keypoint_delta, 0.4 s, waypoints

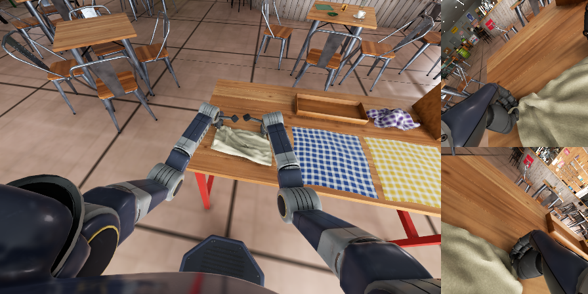R 218 648 543, 0 100 0, 34 0 94, 0, tips 17 52 117, 21 57 123, 4 58 123, -12 61 122, -28 63 109. L -8 647 586, 0 100 1, -21 1 -98, 0, tips 17 -48 118, 21 -61 124, 4 -60 123, -13 -62 122, -27 -64 109. Base. Head 12 54. Camera 660, 0 81 58, 100 0 0

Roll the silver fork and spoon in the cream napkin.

R498501494500499500500499500t502509496i499490497m501495499r500494499l500495500 L498500494500501499500501499t502488495i500515496m501507499r500506500l500506500 B500500500 E499500
